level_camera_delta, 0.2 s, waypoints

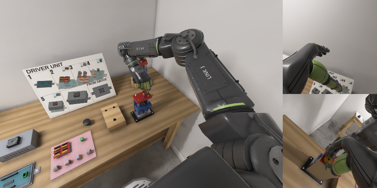R 19 403 436, 8 99 -9, 62 -12 -77, 16, tips 15 32 124, 25 62 125, 6 63 125, -10 43 55, -22 42 51. L -349 -25 155, 25 41 88, 83 37 -41, 96, tips 15 12 123, 21 -106 124, 4 -106 125, -13 -107 122, -28 -104 102. Base. Head -29 45. Camera 583, 0 71 70, 100 0 0

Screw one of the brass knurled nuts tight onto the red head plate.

R500502498500544501485t503526490i497486495m499486494r500500500l501499501 L499500500500500500500 B500500500
